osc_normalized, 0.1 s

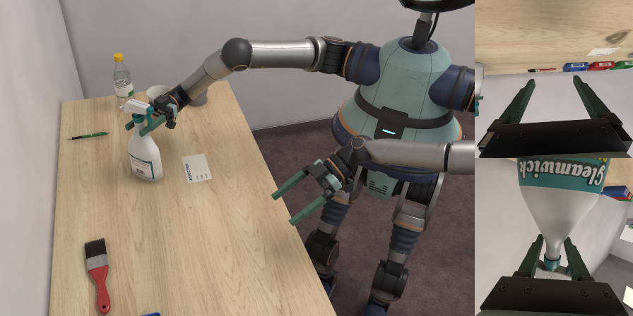R 483 -624 185, 100 -4 0, 4 100 0, 42. L 519 -134 158, 69 -50 -53, 59 81 0, 80. Camera 1237 154 969, -66 -39 -65, -51 86 0

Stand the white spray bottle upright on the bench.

[-0.063, -0.002, 0.000, 0.000, 0.000, 0.000, -0.05, 0.000, 0.000, 0.000, 0.000, 0.000, 0.000, -1.00]
